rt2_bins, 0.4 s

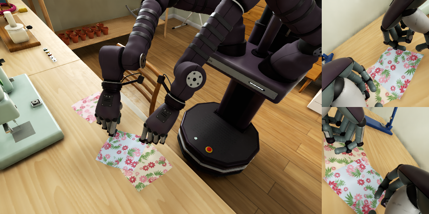R 785 -107 797, 0 0 -100, 72 69 0, 10, tips 15 23 121, 16 61 123, 6 34 80, -9 32 70, -22 32 63. L 709 13 809, 1 -4 -100, -100 -10 0, 10, tips 16 -23 122, 16 -61 123, 7 -35 80, -9 -32 70, -22 -32 63. Camera 960 271 1335, -50 -48 -72, -75 66 7

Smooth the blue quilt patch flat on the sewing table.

0 134 133 113 129 126 136 232 128 128 128 128 128 128 128 128 128 128 128 128 128 128 128 128 126 122 128 128 129 232 128 128 128 128 128 128 128 128 128 128 128 128 128 128 128
